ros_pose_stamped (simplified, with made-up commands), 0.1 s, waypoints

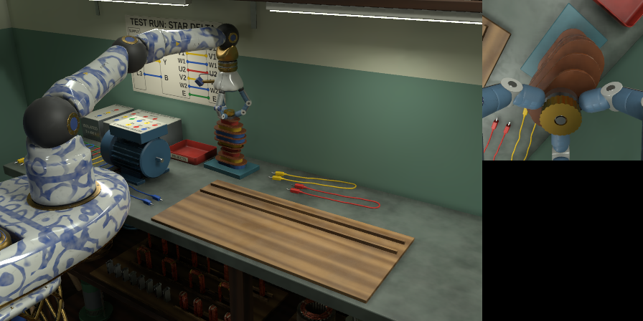R 690 17 181, 0 0 -100, 100 9 0, 33, tips 0 -26 132, 19 14 132, -22 10 132. Base. Camera -527 -944 693, 73 55 -39, 59 -80 -3
pose: {position: {x: 0.6902, y: 0.0169, z: 0.1805}, orientation: {x: -0.674, y: -0.739, z: -0.001, w: 0.003}}
gripper: {position: 0.0332}
thumb: {thumb_x: 0.0000, thumb_y: -0.0260, thumb_z: 0.1320}
index: {index_x: 0.0193, index_y: 0.0138, index_z: 0.1318}
middle: {middle_x: -0.0216, middle_y: 0.0103, middle_z: 0.1325}
base: {forward: 0.0000, left: 0.0000, turn_left: 0.000}

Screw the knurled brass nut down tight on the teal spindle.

pose: {position: {x: 0.6895, y: 0.0169, z: 0.1800}, orientation: {x: -0.673, y: -0.740, z: -0.001, w: 0.004}}
gripper: {position: 0.0440}
thumb: {thumb_x: 0.0000, thumb_y: -0.0305, thumb_z: 0.1321}
index: {index_x: 0.0253, index_y: 0.0158, index_z: 0.1318}
middle: {middle_x: -0.0276, middle_y: 0.0143, middle_z: 0.1315}
base: {forward: 0.0000, left: 0.0001, turn_left: 0.000}
